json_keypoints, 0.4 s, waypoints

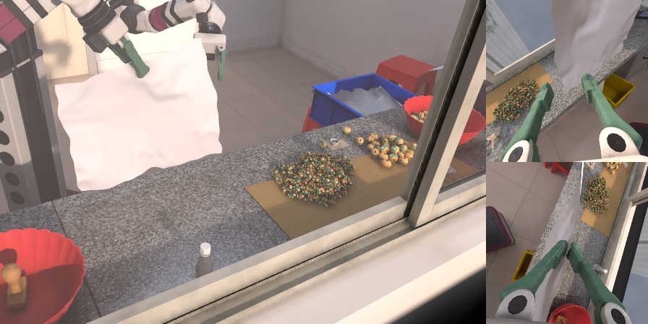R 460 -300 1050, 46 32 -83, 79 -57 22, 1. L 542 -68 967, 24 -88 -41, -96 -26 0, 50. Camera 845 -1125 1433, -15 82 -56, 97 23 8
{"right": {"points": [404.7, -338.1, 1149.6, 452.0, -293.9, 1048.0, 468.9, -306.2, 1052.8]}, "left": {"points": [513.4, 37.8, 1015.5, 508.4, -77.2, 966.8, 575.8, -58.9, 966.7]}}

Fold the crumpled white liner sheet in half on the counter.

{"right": {"points": [408.9, -342.9, 1144.3, 456.5, -298.9, 1042.8, 472.6, -310.7, 1047.3]}, "left": {"points": [513.5, 37.9, 1015.4, 508.5, -77.1, 966.7, 575.9, -58.8, 966.6]}}
